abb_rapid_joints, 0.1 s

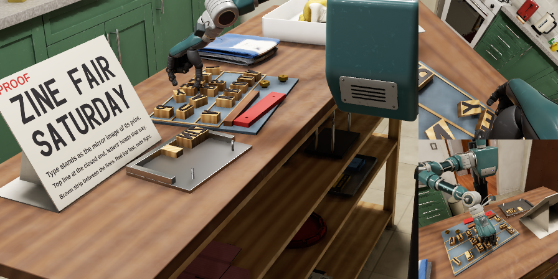R joints 98 56 -113 97 64 -45 48, 616 -230 48, -1 0 -100, 99 12 -1, 30, tips 15 15 125, 15 78 125, 7 43 74, -10 40 66, -21 39 60. Torso joints 675. Base. Camera -291 1236 664, 45 -79 -41, -88 -48 -5
MoveAbsJ [97.8,56.0,-112.5,97.5,64.4,-45.2,48.4], vmax, fine, tool0;
g_MoveTo 30.1;
Set_thumb [14.8,15.5,124.7];
Set_index [14.6,78.1,125.4];
Set_middle [6.5,43.1,74.3];
Set_ring [-9.6,40.4,65.8];
Set_little [-20.9,38.8,59.7];
Set_torso [674.9];
Set_base [0.0,0.0,0.0];

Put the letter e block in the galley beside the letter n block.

MoveAbsJ [97.7,56.0,-112.6,97.6,64.0,-45.0,48.5], vmax, fine, tool0;
g_MoveTo 29.9;
Set_thumb [14.7,15.7,124.7];
Set_index [14.7,78.2,125.4];
Set_middle [6.5,43.1,74.0];
Set_little [-20.7,38.7,59.8];
